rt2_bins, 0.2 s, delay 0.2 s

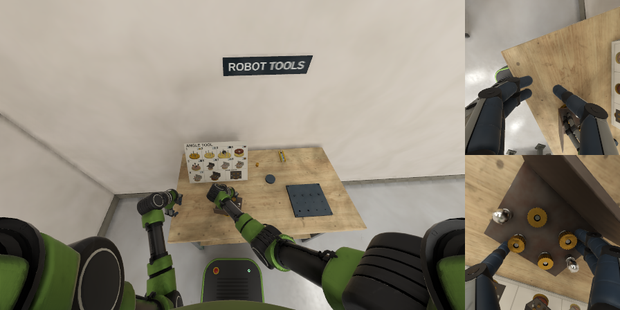R 479 26 67, 0 0 -100, -57 82 0, 101, tips 0 -59 145, 12 58 146, -12 60 147. L 401 297 191, 0 0 -100, 94 -34 0, 32, tips 0 25 145, 12 -24 147, -12 -24 147. Base. Head 0 52. Camera 108 1 1014, 62 0 -78, 0 -100 0

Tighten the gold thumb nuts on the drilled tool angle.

0 127 129 129 128 128 149 54 128 128 128 128 128 128 128 128 128 128 128 128 128 128 128 191 128 128 128 128 128 128 128 128 128 128 128 128 128 128
